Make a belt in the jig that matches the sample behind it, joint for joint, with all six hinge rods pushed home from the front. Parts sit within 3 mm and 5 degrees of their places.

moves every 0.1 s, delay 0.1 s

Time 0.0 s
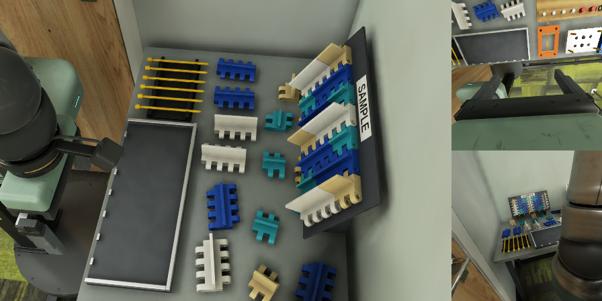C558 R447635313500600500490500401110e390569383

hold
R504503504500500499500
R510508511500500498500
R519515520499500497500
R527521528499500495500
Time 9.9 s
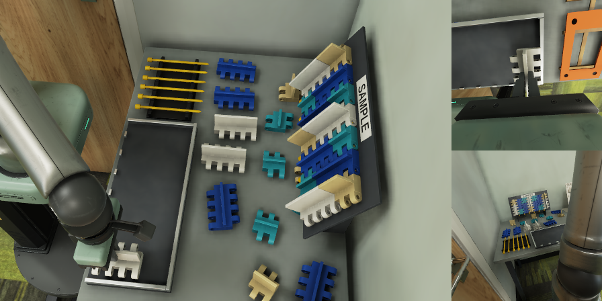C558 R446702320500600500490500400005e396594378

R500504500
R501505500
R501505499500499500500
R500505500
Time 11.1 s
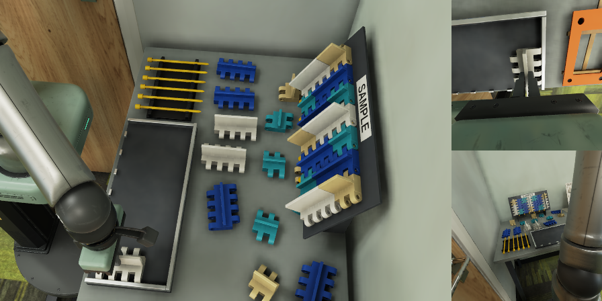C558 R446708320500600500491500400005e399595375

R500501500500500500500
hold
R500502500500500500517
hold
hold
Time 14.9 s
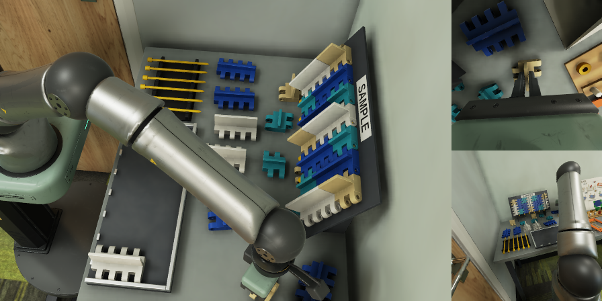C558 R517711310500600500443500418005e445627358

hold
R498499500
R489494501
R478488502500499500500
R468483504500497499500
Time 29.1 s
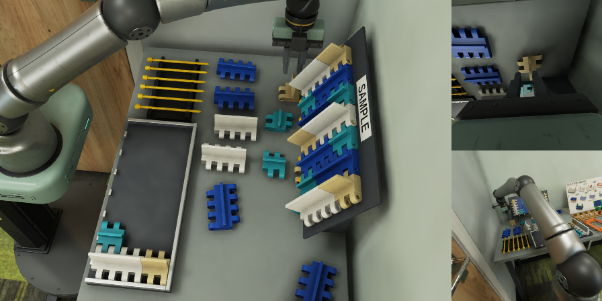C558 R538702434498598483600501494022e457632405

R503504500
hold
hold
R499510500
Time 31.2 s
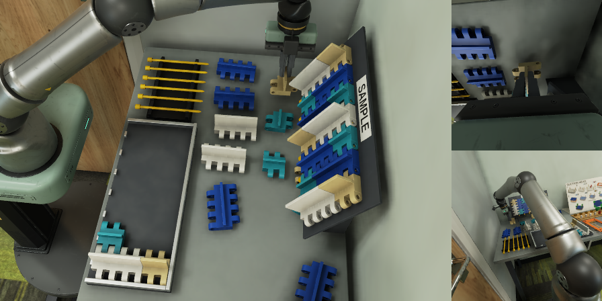C558 R532702433499598483600500491005e455629404

R458475477500515500500
R457484470501519500500
R457492465501521501500
R459498463500522501500
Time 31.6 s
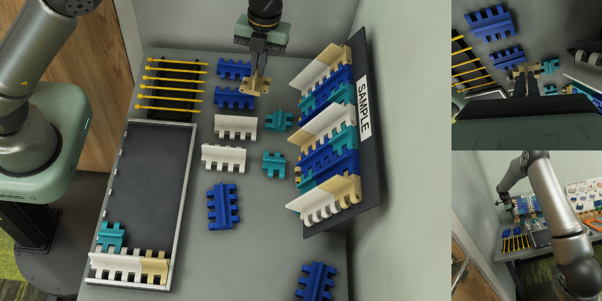C558 R511692420495599485593499463005e434609395

R459500462500523500500
R459501461500524500500
R459501461500524501500
R460502462500523501500
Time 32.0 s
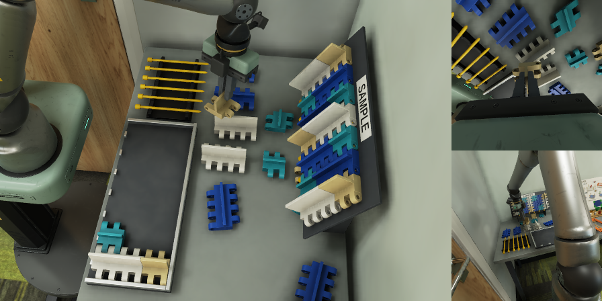C558 R495692405491599487577499436005e422601392

R460502462500523501500
R460502462500523501500
R460502462500523500500
R460501462500522500500
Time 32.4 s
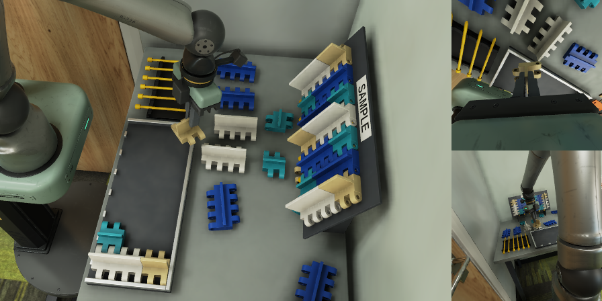C558 R478694388486599492550500413005e407595390

R461501462500522501500
R461501462500523501500
R460502463500523501500
R462504464500522501500
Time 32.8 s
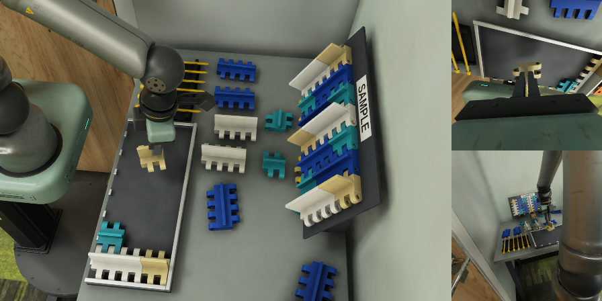C558 R460694371484599498517500401005e394592390

R465507466500520501500
R475514477500513501500
R487519489499507501500
R496514496
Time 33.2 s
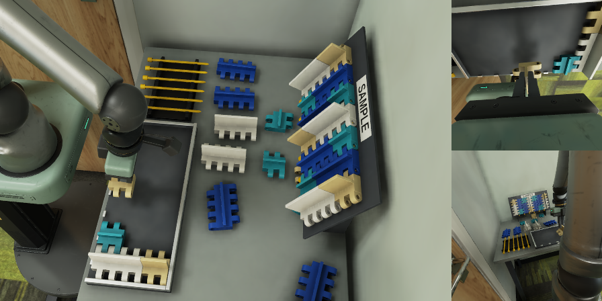C558 R447700358483598502491500400005e389592389

R499506498
hold
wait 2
R500501500
R500504501500501500500
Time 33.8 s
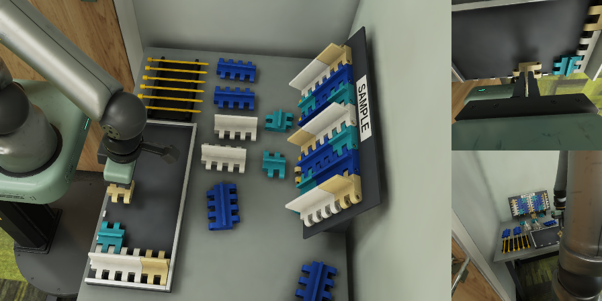C558 R447702358483598501491500400005e390592389

R500506501
R500506500
R500505500
R500505500
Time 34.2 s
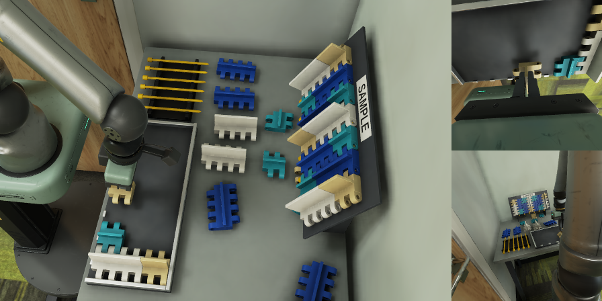C558 R446704358483598502490500401005e392592388

R500505500
R500506500
R500506500
R500505500
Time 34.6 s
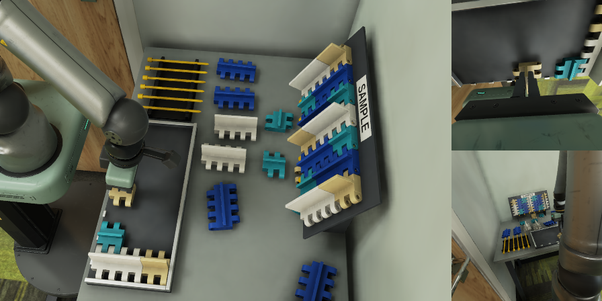C558 R446707358482598502490500401005e393592387

R500503500
R500502500
hold
hold
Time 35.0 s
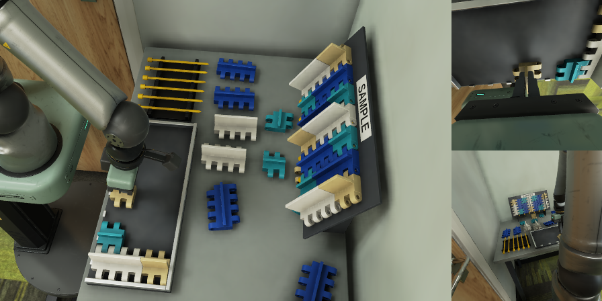C558 R447708358483598502490500401005e394592387

R500500500500500500517
hold
hold
hold
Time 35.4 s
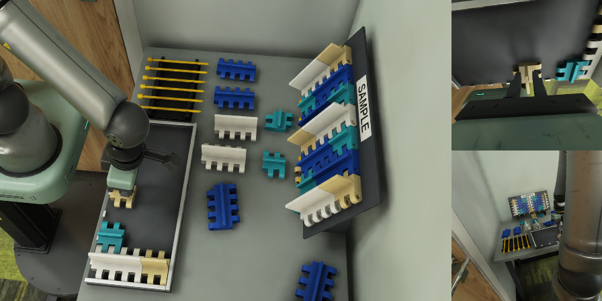C558 R447708358483598502490500401022e394592387

R500498500
R500489500
R501478502
R507471510500500499500
R514472521
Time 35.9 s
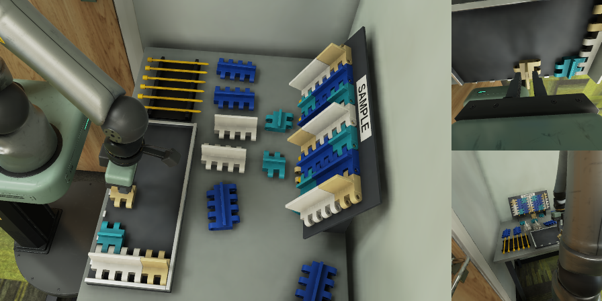C558 R447703358483598502490500401022e391592389

R522486533500501498500
R527501542500501498500
R530508546500501498500
R530509547500501497500
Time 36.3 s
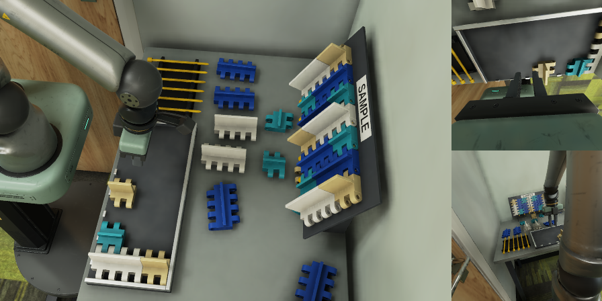C558 R456696372485599501489500401022e390591391

R530508546500501497500
R530508546500501497500
R530509546500501497500
R530509546500501497500
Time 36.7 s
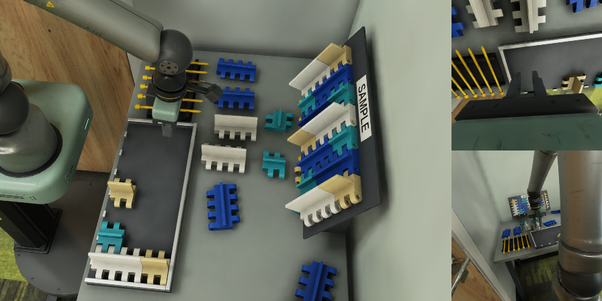C558 R469700393489599501487499401022e399593392

R530508546500500497500
R530508546500500497500e530511503
R530508546500501497500
R530509545500501497500
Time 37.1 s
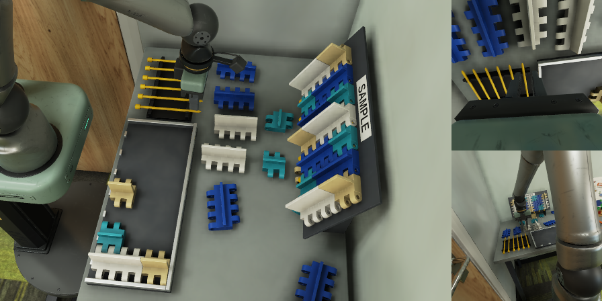C558 R484704416493600500486499401022e416599394

R530508546500501497500
R530508545500501497500
R529508544500501497500
R526508541500501497500
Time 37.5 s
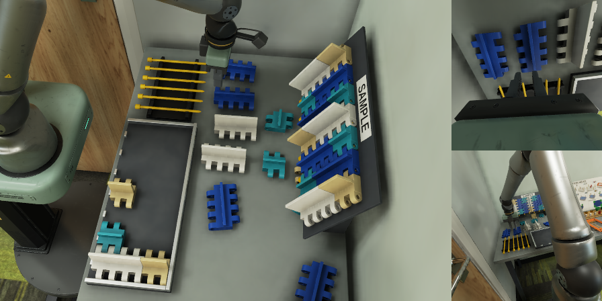C558 R497708436497600500484499401022e430606401

R520506531
R514503520500500498500
R507501510
hold
